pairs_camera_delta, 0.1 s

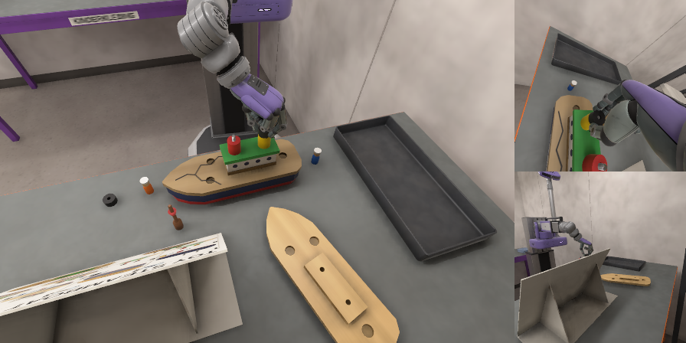R 17 -96 594, -2 62 78, 96 23 -16, 21, tips 15 28 122, 24 63 123, 6 64 123, -8 29 64, -17 31 57. Base. Camera 574, 1 -62 -79

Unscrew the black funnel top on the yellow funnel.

position x=+0 y=+1 z=+0 rotation rx=+0.8 ry=-18.3 rz=-23.7 grip=-14 thumb thumb_x=+1 thumb_y=+21 thumb_z=-8 index index_x=-2 index_y=-12 index_z=-3 middle middle_x=+0 middle_y=-10 middle_z=-4 ring ring_x=+0 ring_y=+0 ring_z=-1 little little_x=+1 little_y=+0 little_z=+1 | base forward=+0 left=+0 turn_left=+0.0
